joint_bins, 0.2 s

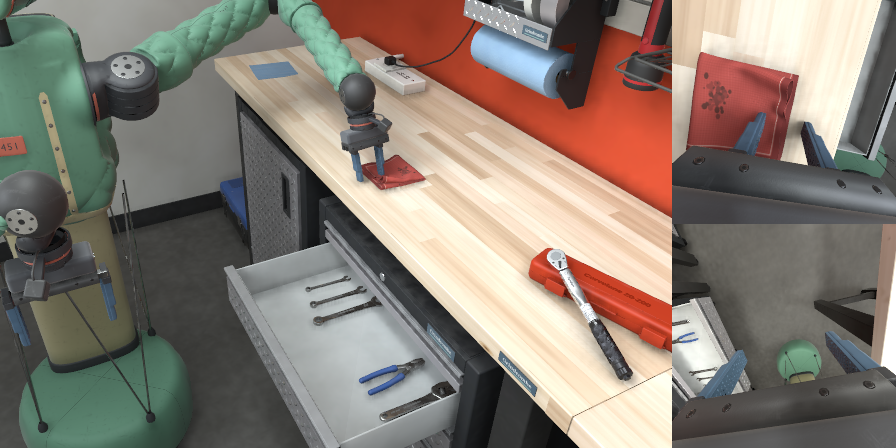R joints 96 26 -83 95 96 -99 70, 781 3 504, 0 0 -100, 0 -100 0, 110. L joints 65 123 -78 125 90 -60 4, 383 748 370, 26 7 -96, 0 -100 -7, 50. Torso joints 642. Camera 1556 49 1139, -74 38 -56, 45 89 1

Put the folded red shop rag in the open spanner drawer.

128 128 128 128 128 128 128 255 128 128 127 128 128 129 128 116 128
